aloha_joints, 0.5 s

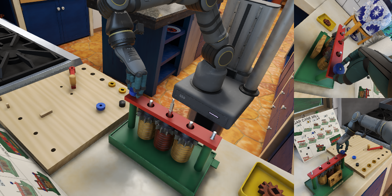R joints 27 30 18 69 29 81 -91, 528 -19 165, 0 0 -100, 26 97 0, 17, tips 12 19 105, 13 60 105, 5 37 62. Torso joints 532. Base. Camera 846 267 471, -63 -48 -61, -67 74 11
[0.476, 0.527, 0.312, 1.207, 0.499, 1.411, -1.593, 0.21, 0.012, 0.019, 0.105, 0.013, 0.060, 0.105, 0.005, 0.037, 0.062, 0.532, 0.000, 0.000, 0.000]

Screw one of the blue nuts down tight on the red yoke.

[0.475, 0.526, 0.312, 1.208, 0.499, 1.410, -1.593, 0.11, -0.005, 0.025, 0.104, 0.029, 0.053, 0.104, 0.005, 0.037, 0.062, 0.532, 0.000, 0.000, 0.000]
